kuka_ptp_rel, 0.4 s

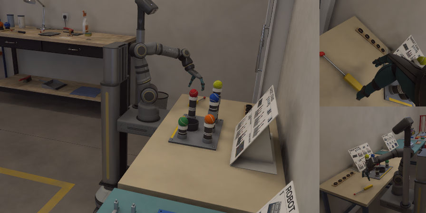R joints -16 -23 31 124 -25 63 74, 310 180 118, -1 -3 -100, 94 -33 0, 81, tips 13 -9 104, 18 88 105, 3 88 105. Torso joints 355. Base. Camera 585 -1716 701, -24 90 -36, 96 28 5

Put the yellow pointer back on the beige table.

END
